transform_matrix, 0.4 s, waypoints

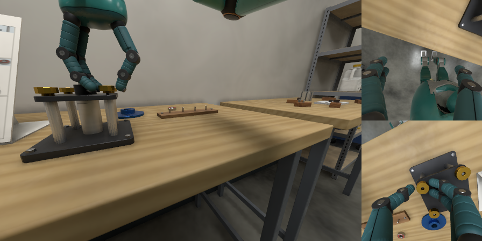R 426 -105 112, -1 0 -100, 55 84 -1, 28, tips 0 -23 146, 12 22 147, -12 22 147. L 330 150 177, 0 0 -100, 0 -100 0, 126, tips 0 75 145, 12 -74 147, -12 -74 147. Base. Camera 170 -60 101, 74 -62 -26, -65 -76 0
right matrix: -0.836 0.549 -0.006 0.426 0.549 0.836 -0.002 -0.105 0.004 -0.005 -1.000 0.112; gripper: 0.028; thumb: 0.000 -0.023 0.146; index: 0.012 0.022 0.147; middle: -0.012 0.022 0.147
left matrix: 1.000 0.000 -0.002 0.330 0.000 -1.000 0.001 0.150 -0.002 -0.001 -1.000 0.177; gripper: 0.126; thumb: 0.000 0.075 0.145; index: 0.012 -0.074 0.147; middle: -0.012 -0.074 0.147
base: 0.000 0.000 0.000

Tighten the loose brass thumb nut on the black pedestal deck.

right matrix: -0.912 0.411 -0.003 0.426 0.411 0.912 -0.001 -0.105 0.002 -0.002 -1.000 0.111; middle: -0.012 0.021 0.147
left matrix: 1.000 0.000 0.000 0.330 0.000 -1.000 0.000 0.150 0.000 0.000 -1.000 0.179
